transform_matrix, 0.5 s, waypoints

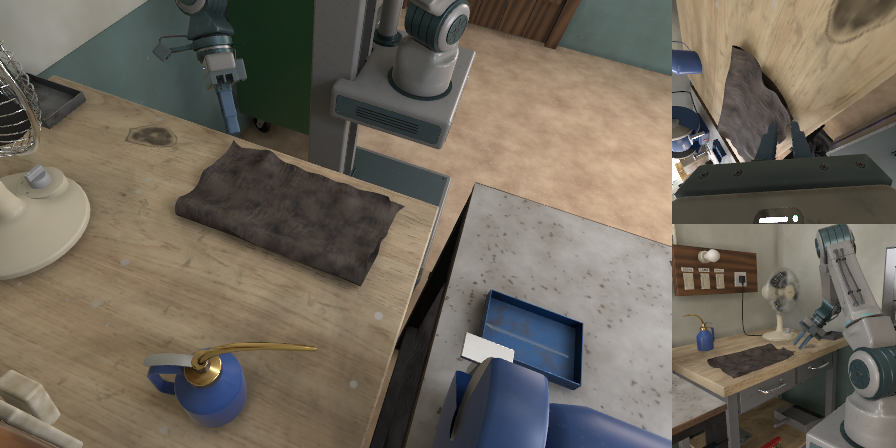R -207 -450 49, 44 -47 -77, -53 55 -64, 19. Camera 162 -979 590, -16 59 -79, 93 36 8
matrix: -0.724 -0.532 0.440 -0.207 -0.690 0.552 -0.468 -0.450 0.005 -0.642 -0.766 0.049; gripper: 0.019

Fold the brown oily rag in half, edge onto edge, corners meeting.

matrix: -0.724 -0.532 0.440 -0.214 -0.690 0.552 -0.468 -0.444 0.006 -0.642 -0.767 0.068
